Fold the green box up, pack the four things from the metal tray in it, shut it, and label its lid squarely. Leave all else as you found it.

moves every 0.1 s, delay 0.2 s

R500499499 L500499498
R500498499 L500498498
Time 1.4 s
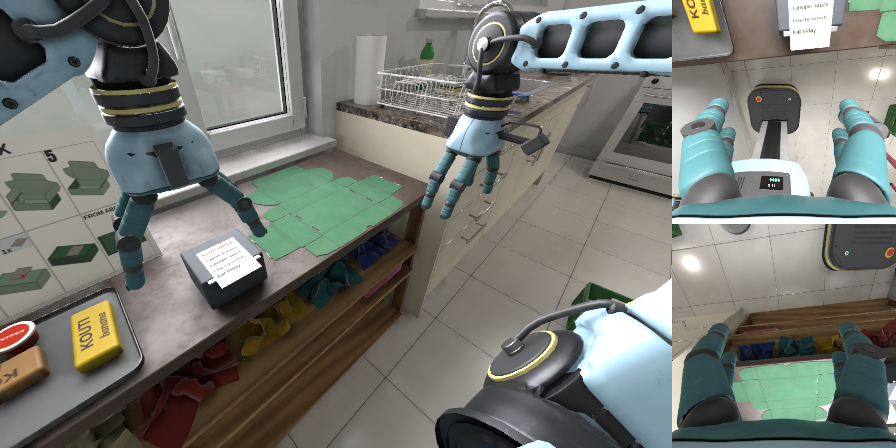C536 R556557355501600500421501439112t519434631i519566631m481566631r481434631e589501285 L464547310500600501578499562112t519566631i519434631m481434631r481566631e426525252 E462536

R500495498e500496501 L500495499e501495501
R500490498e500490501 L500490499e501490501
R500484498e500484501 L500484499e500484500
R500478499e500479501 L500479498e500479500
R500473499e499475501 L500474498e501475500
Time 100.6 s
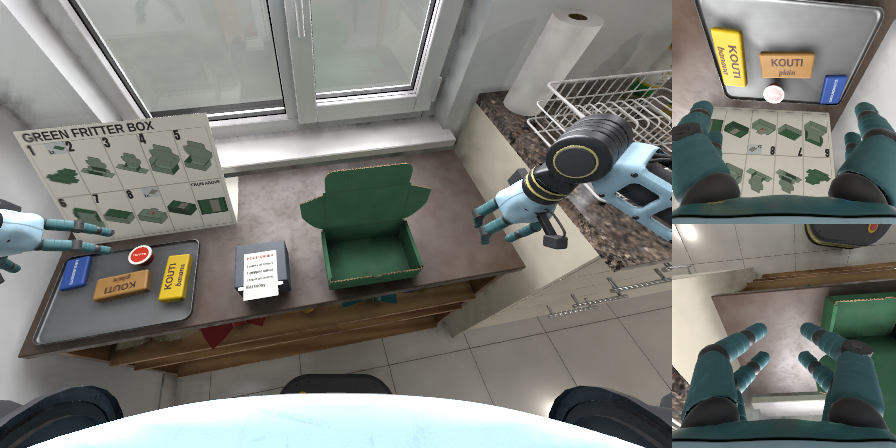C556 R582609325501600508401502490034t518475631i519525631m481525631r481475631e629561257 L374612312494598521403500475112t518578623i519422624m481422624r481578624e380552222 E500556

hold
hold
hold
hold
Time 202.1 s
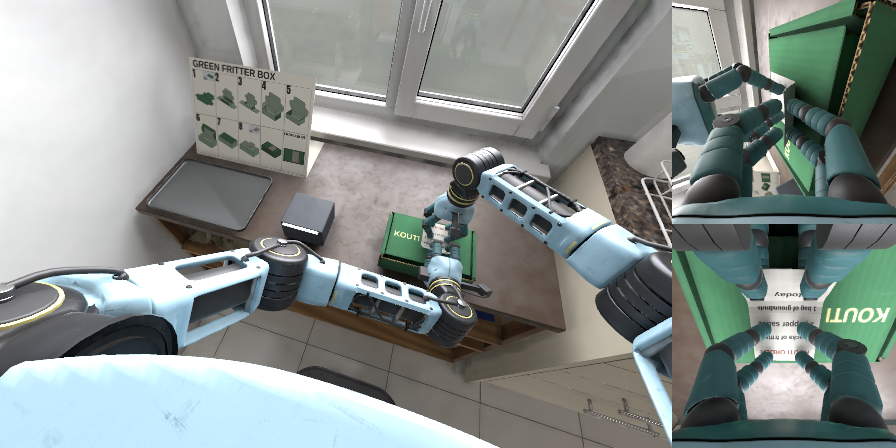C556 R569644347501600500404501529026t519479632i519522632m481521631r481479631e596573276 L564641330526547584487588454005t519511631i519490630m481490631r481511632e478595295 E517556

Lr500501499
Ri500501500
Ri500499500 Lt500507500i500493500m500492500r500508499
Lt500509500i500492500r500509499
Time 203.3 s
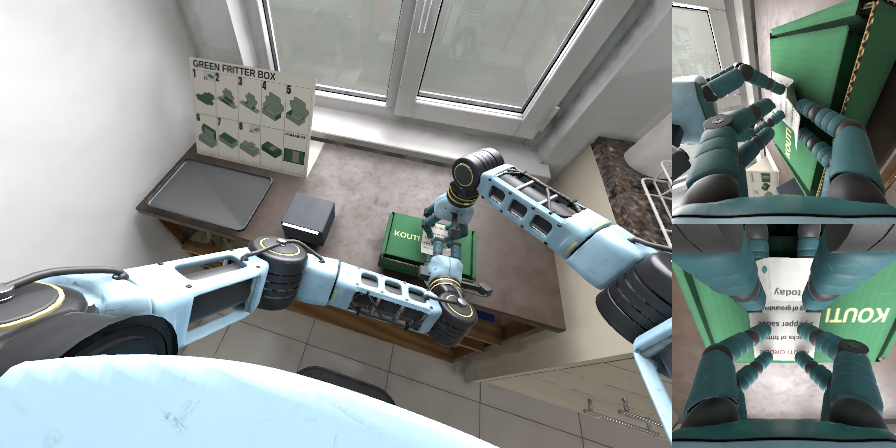C556 R570644347501600501404501529026t519479631i519521631m481520631r481479631e596573276 L564641330526548584487588454019t518519630i519484630m481484631r481522630e478595296 E517556

Lt500500501i500500501m500500501r500499501
L499498497i500498501m500498501r500501501
L499497494m500498501
L499497493i500498501
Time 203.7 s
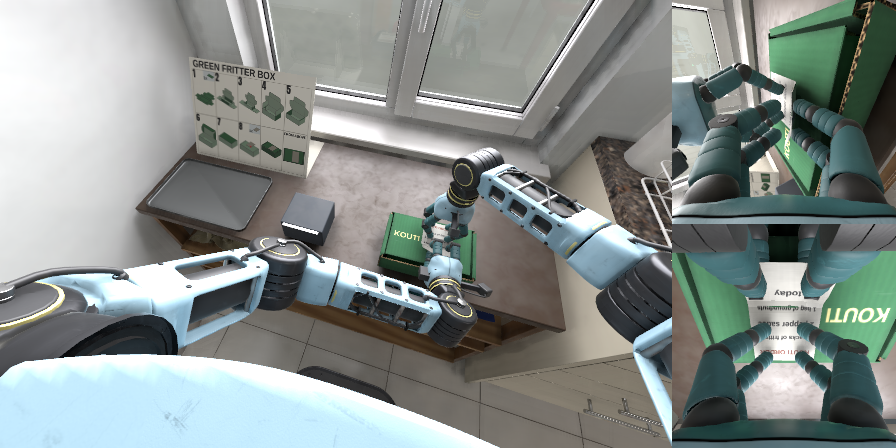C556 R569644347502600501404501529026t519479631i519521631m481521631r481479631e596573276 L564641330526548584487588454011t519516630i519489629m481489629r481516630e478595295 E517556

L498497492m500499501
L498498491
Rm500502502 L498498490
L498498489
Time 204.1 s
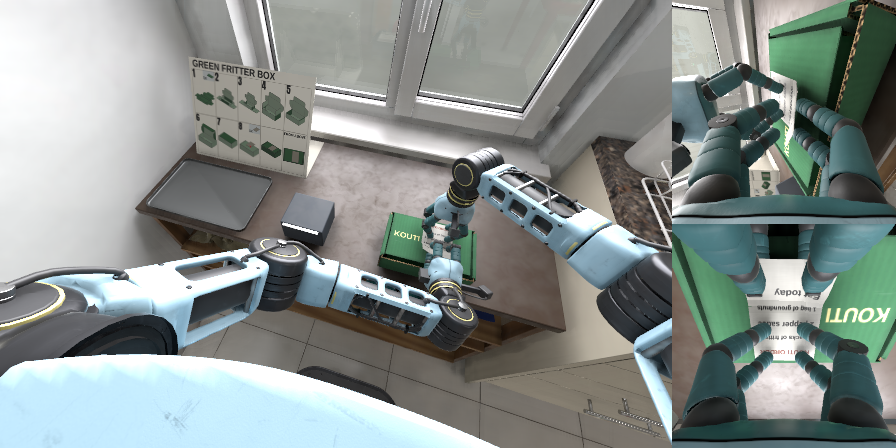C556 R569644347502600501404501529026t519479631i519521631m481521631r481479631e596572276 L564641328525547584487588455017t519520632i519487630m481488630r481518630e478596295 E517556

L498498488
L498498487
Rr500499501 L497498487t500499498i500494500m500494500r500501500
Rm500504501 L497499490t500502500i500493501m500493501r500502501
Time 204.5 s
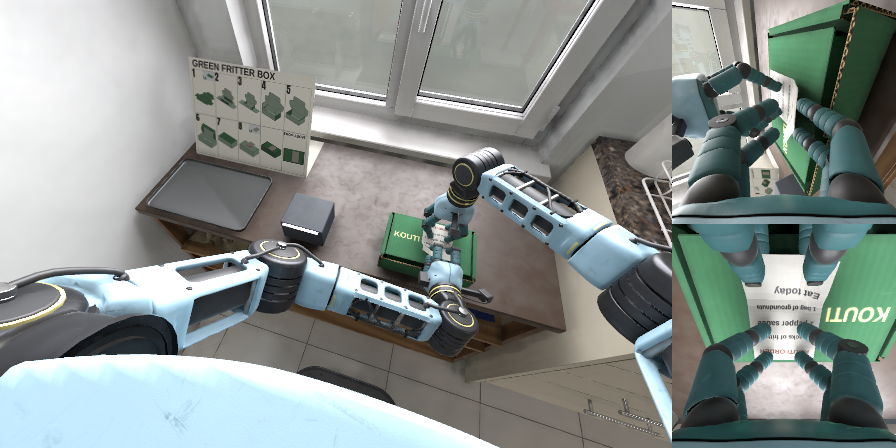C556 R569644347501600501404501529026t519479631i519521631m481520631r481479631e596572275 L563640325525547585487588455016t519519632i519487630m481487631r481518630e478596294 E517556

R500501501500500500500 L500500501
Lm500496500
Li500499500m500498500
Rm500503501
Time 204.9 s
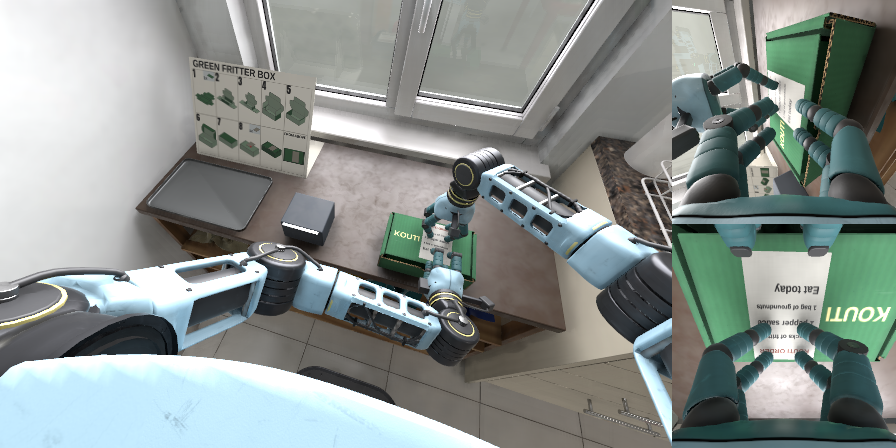C556 R569644347501600501404501529026t519479631i519521631m481520631r481480631e596573276 L563640323526547584487588454022t519520631i519481631m481482631r481519631e477597294 E517556

hold
hold
R499504498499500500500r500498501 L498501499
R500507497498500500500 L497501497
R500508496497500500500m500502501 L496501494500499500500
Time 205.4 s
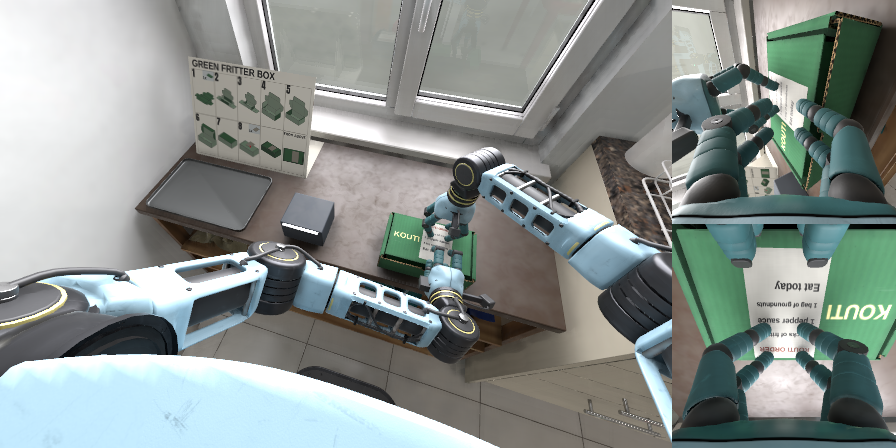C556 R569644347501600501404501529026t519479631i519521631m481521632r481480631e596572275 L563640324526547584487588454023t519520631i519480631m481480631r481520631e477597294 E517556

L496500491
L497499491
hold
Rr500497500
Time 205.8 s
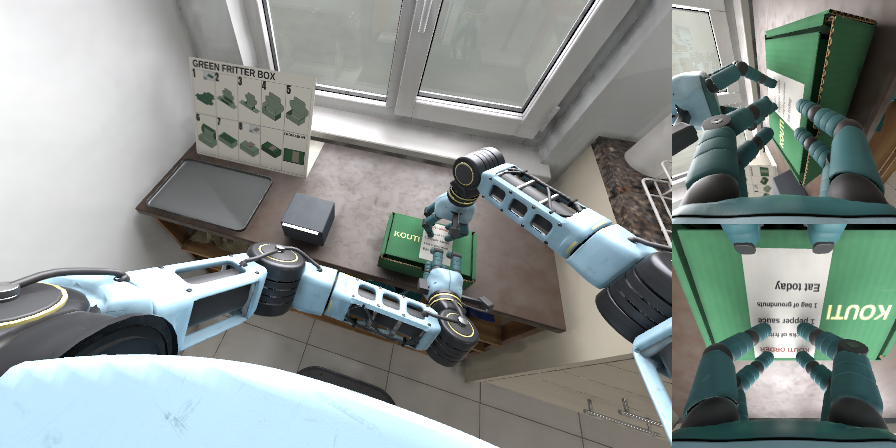C556 R570644347501600501404501529026t519479631i519521631m481522631r481480631e596572276 L562640322525547584487588454023t519520631i519480631m481480631r481520631e477598293 E517556

Rm500501500
hold
R501508496r500497501
hold
Rt500502500i500495499m500496500r500503500
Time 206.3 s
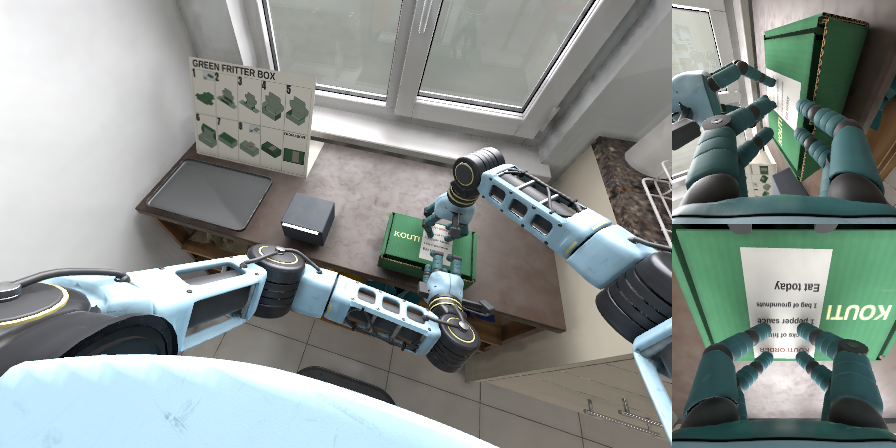C556 R570644347501600501404501529026t519479631i519521631m481522631r481480630e596573276 L562640321525547584487588454023t519520631i519480631m481480631r481520631e477598293 E517556

Rt500505499i500490498m500491498r500508498 L501500500
Rt500506498i500490497m500490497r500509497 L501501500
Rt500504499i500494498m500491498r500508498
Rt500500501i500499500m500496500r500502500
Rt500498501i500503501m500500501r500498501
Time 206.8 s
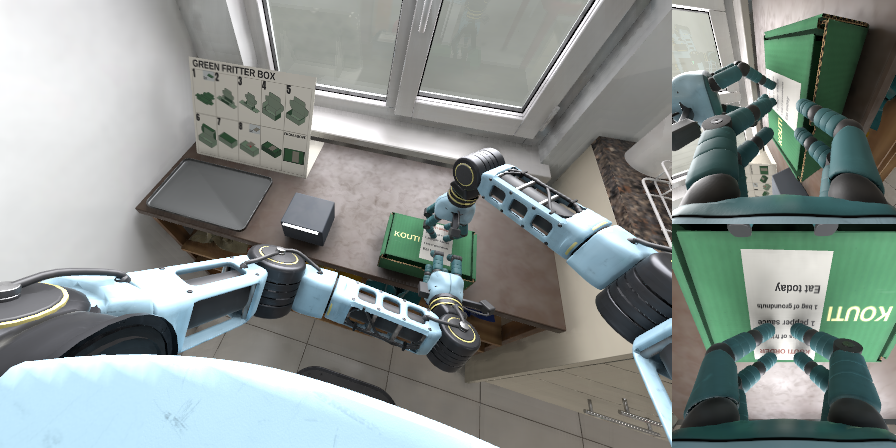C556 R570645347501600500404501529012t519485629i519513629m481516628r481486628e596573276 L562640321525547584487588454023t519520631i519480631m481480631r481520631e477598293 E517556

Rt500497501i500505502m500502502r500496502
R500506498t500496501m500503502r500495502
Ri500504501m500504502 L494497501
R500505496i500505501m500505502r500495502 L477491503
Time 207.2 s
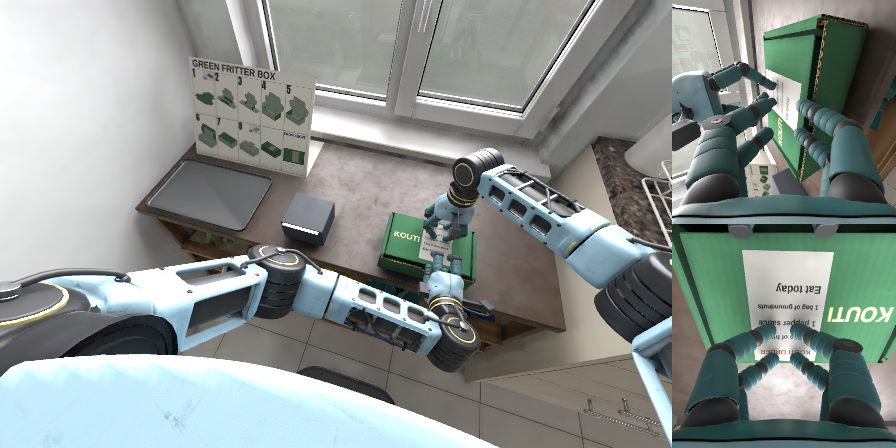C556 R570645347501600500404501529014t518484630i519515629m481514628r481486628e596573276 L562640321525547584487588454023t519520631i519480631m481480631r481520631e477598293 E517556

R499505495t500497501 L459486508499501501500t500501500i500499500m500499500r500501500e461499525
R498505493r500494502 L447485514497502504500e449495531
R497505492t500497501 L442487520495504507500t500502500i500497500m500498500r500502500e444490531
R498506491 L441490524493505510500i500498500m500498500e441486528
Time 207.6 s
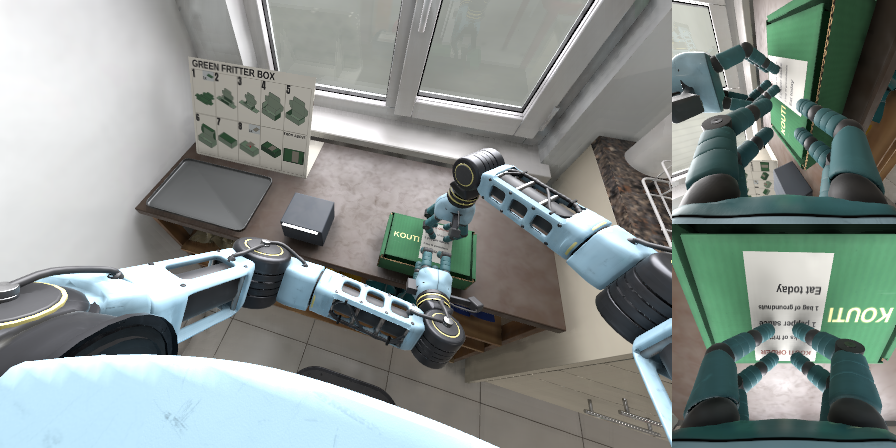C556 R569645346501600500404501529018t518483630i519517630m481515629r481485629e596573275 L551636323526549583485587453025t519521631i519480631m481480631r481520631e466598299 E517556

R498506491 L442492526492506512500t500503500i500497500m500497500r500503500e441482525
R498506491i500502501 L443493527491506513500e442478521
R498506491m500504502 L443494527491506513500t500503500i500497500m500497500r500503500e443475516
R498506492 L444494528490506513500e444472512
